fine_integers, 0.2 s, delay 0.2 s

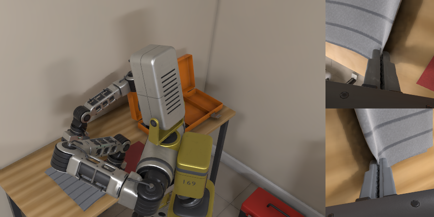R 482 -120 25, 22 36 -91, 46 78 42, 2. L 273 6 22, 22 35 -91, -47 -78 -41, 2. Base. Camera -91 935 1208, 13 -78 -61, -98 -20 6
48189,-12006,2482,7805,28536,6244,240,27290,566,2233,-26297,7262,-1662,234,0,0,0

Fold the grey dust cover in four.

48016,-12418,2280,7918,28554,6254,114,27155,239,2372,-26254,7255,-1655,134,-15,-11,-4
